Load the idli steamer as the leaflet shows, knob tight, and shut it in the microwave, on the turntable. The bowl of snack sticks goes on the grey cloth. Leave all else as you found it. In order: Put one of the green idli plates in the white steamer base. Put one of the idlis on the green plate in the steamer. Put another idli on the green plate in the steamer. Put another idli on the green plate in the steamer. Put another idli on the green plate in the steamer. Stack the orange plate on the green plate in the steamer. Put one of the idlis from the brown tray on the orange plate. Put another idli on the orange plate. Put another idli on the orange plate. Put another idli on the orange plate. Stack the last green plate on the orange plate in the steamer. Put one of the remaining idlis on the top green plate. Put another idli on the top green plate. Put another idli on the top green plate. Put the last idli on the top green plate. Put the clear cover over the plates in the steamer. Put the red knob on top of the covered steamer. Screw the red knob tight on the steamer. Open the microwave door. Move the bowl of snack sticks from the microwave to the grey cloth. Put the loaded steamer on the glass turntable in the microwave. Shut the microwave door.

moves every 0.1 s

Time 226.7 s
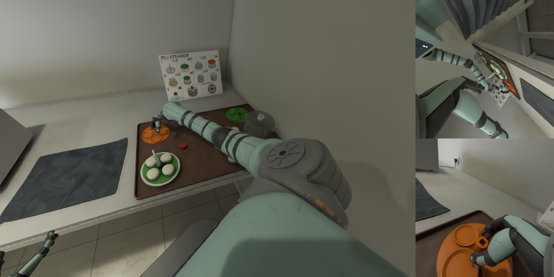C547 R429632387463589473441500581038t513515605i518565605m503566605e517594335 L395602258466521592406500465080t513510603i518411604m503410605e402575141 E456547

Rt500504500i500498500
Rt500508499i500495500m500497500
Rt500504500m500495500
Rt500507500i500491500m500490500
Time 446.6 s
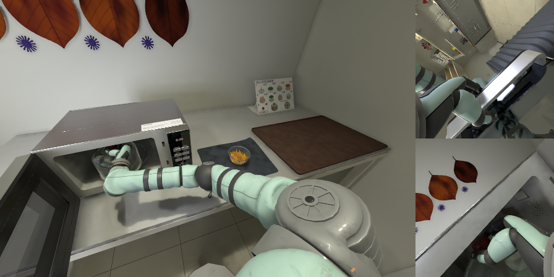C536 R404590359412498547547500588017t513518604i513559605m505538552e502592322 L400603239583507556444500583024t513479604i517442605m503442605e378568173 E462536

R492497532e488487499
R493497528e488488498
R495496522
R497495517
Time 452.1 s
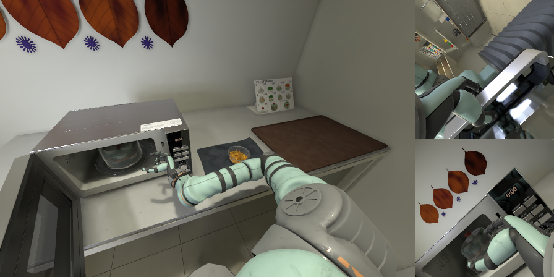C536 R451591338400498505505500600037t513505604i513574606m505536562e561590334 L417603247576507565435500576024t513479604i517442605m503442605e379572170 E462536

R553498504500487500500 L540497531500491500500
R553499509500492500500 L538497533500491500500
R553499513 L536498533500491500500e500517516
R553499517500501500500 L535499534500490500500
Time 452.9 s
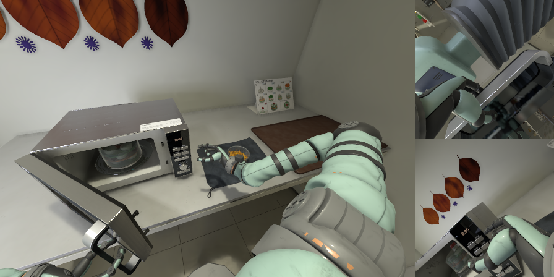C536 R493591349400498498498500600037t513505604i513574606m505536562e598552321 L445603277557507582418501557024t513479604i517442605m503442605e381589189 E462536

R547500520500505500500 L525499543500490501500
R541501518500505501500 L521498544500491500500
R531502514500504501500 L518497545500491500500
R518501508 L515497546500491501500
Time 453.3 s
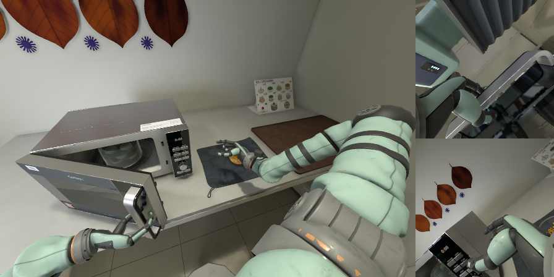C536 R514592358400498506505500600037t513505604i513574606m505536562e600540317 L456602300544507589410501544024t513479604i517442605m503442605e384595207 E462536

R507499503 L513497546500491501500
R502498500 L510498546500490501500
L508499546500490501500t500498500i500503500m500502500
L504500547500491500500t500496500i500505500m500505500
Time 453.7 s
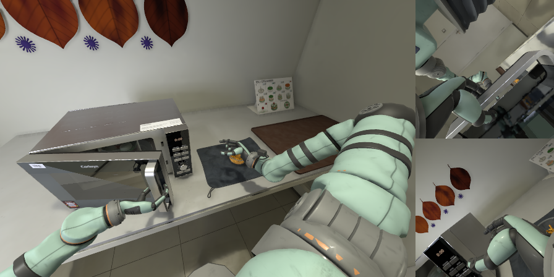C536 R516593359400498506506500600037t513505604i513574606m505536562e599540316 L461602321532508595405501532023t513479604i517443605m503442605e389595224 E462536

L500500547501491500500
L498500542500491501500t500501500i500501500m501500500
L497500536500492501500t500496499i500504499m500501499
L496499527500494500500t500491498i500507498m500502499
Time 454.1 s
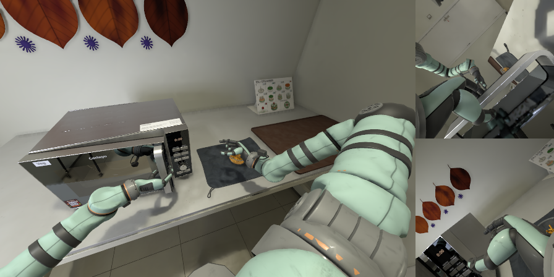C536 R516592359400498506506500600037t513505604i513574606m505536562e599539316 L460603340520507598402501520017t513476604i517446605m504446605e397595237 E462536

L496498520500496500500t501487496i500509497m500504498
L496498515500497501500t501490497m500503499
L496499510500497501500i500507498m500503499
R499498498 L497499506t500496499m500502500
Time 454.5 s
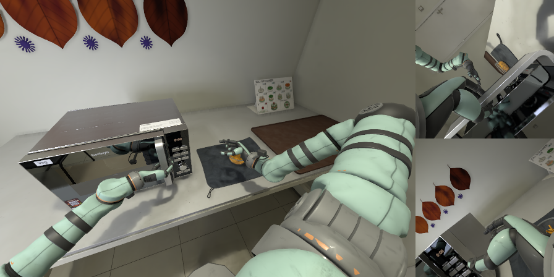C536 R515593359400498506506500600037t513505604i513574606m505536562e599539316 L459603348516507598401501516004t514467602i518450604m504449603e401594242 E462536

L498498502
L498498497501499501500t500495499
Lt500496499
Lt500498500i499505499
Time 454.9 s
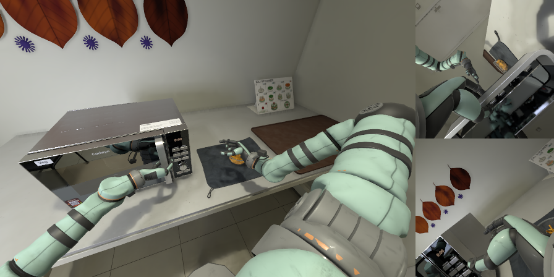C536 R515592359400498506506500600037t513505604i513574606m505536562e599539315 L458602350514507599401501514004t514468602i518450604m504451603e401594242 E462536

Lt500499500i499504499m500499501
Lt500500501i499503499
Lt500501501m500498501
R499498497 Lt500502501i500502500
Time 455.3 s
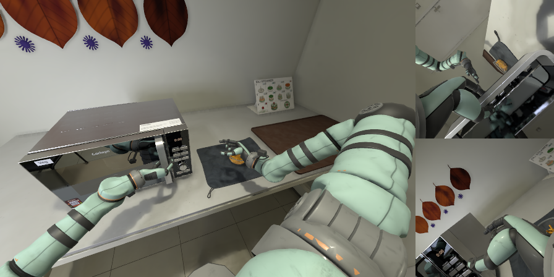C537 R515593359400498506506500600037t513505604i513574606m505536562e599539315 L458603350514507599401501514008t513470604i517449605m504450604e401594242 E462536

R497498496 Lt500502500i500501500
Lt500502500m500499500
hold
Lt500502500
Lt500501500
Lm500499500
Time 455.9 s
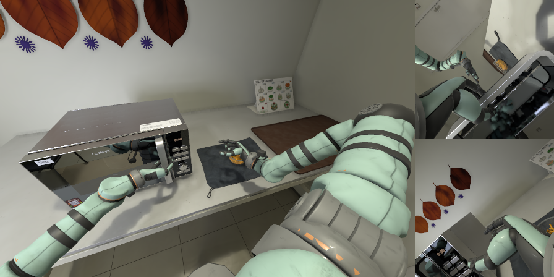C536 R515593359400498506506500600037t513505604i513574606m505536562e599540316 L458602350514507599401501514013t513473604i517447605m504448604e401594243 E462536

Lt500505501i500497500m500494501
Lt500514501i500487501m500485501
Lt500520501i500480500m500483501
Lt500517500m500484500
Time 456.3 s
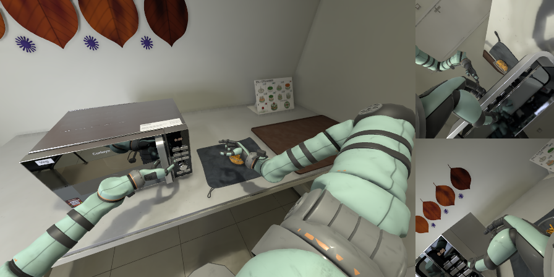C536 R515592359400498506506500600037t513505604i513574606m505536562e599540316 L458602350514507599401500514039t513484605i517432606m504433606e401594243 E462536

L500499499500500500500t500514499
Lt499513499
Lt499512499
Lt499512499
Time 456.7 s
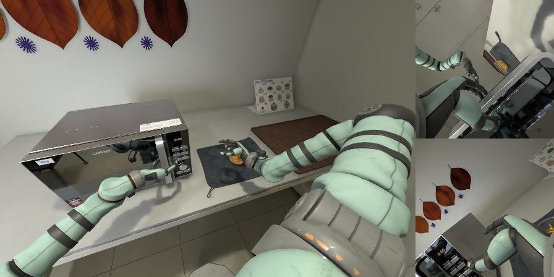C536 R515592359400498506506500600037t513505604i513574606m505536562e599540317 L459602350514507599401501514051t513491604i517427605m504426605e401594243 E462536

Lt499512500
L497499500t499512500
L496498492t499512500
L494497483
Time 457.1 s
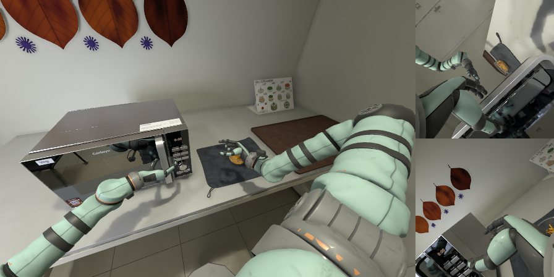C536 R515593359400498506506500600037t513505604i513574606m505536562e599540316 L458602347514507599401500514061t513501604i517427605m504426605e400594242 E462536

L495498474t499502500
L497498467t500495500
L498497463t500493500
L499496461
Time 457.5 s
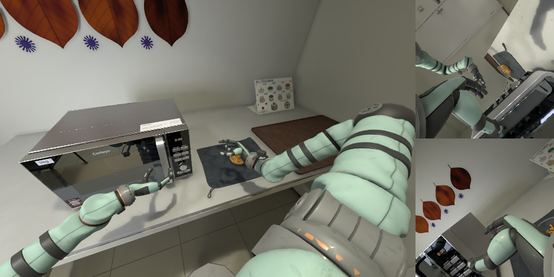C536 R515592359400498506506500600037t513505604i513574606m505536562e600540316 L456602333513507599401500513058t512497604i517427605m504426605e392592232 E462536

R500498498500501500500 L500499459t500497500
L500501460
L499502465
L498501471
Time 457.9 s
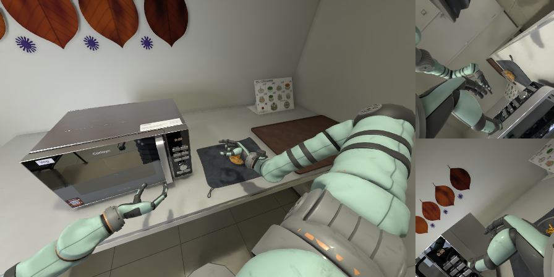C536 R515593359400498507507501600037t513505604i513574606m505536562e599540316 L456603317514507599401500514056t512496604i517427605m504426605e385590220 E462536

L499500482
hold
L500498498
L500498498
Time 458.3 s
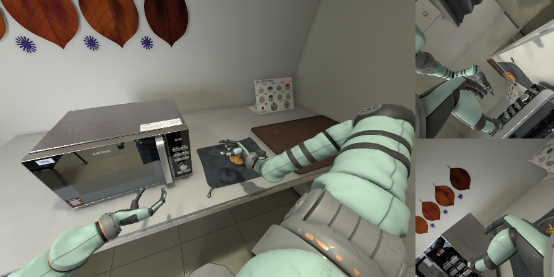C536 R515593359400498507507501600037t513505604i513574606m505536562e600540316 L456603314514507599401500514056t512495604i517427605m504426605e384590216 E462536

hold
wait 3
L499498498
L499498497
L499498497
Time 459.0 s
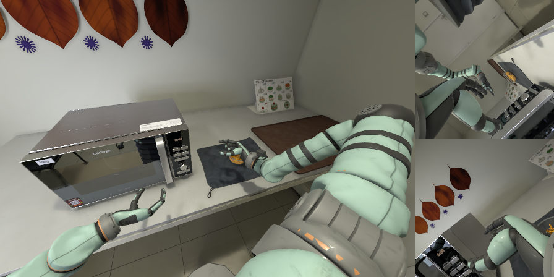C536 R515593359400498507507501600037t513505604i513574606m505536562e600540316 L455603314514507599401500514056t512495604i517427605m504426605e383590216 E462536

hold
hold
hold
hold
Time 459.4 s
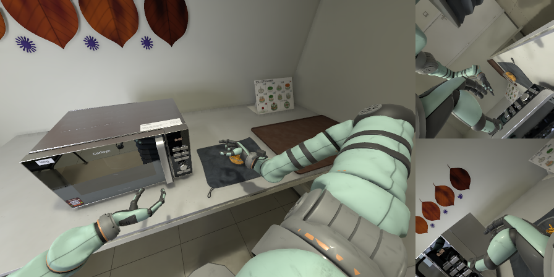C536 R515593359400498507507501600037t513505604i513574606m505536562e600540316 L455603314514507599401500514056t512495604i517427605m504426605e383590215 E462536

hold
hold
hold
hold
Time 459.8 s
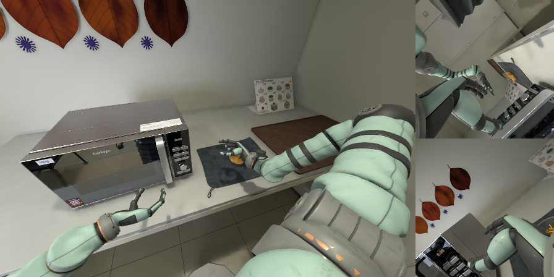C536 R515593359400498507507501600037t513505604i513574606m505536562e600540316 L455603314514507599401500514056t512495604i517427605m504426605e383590215 E462536

done
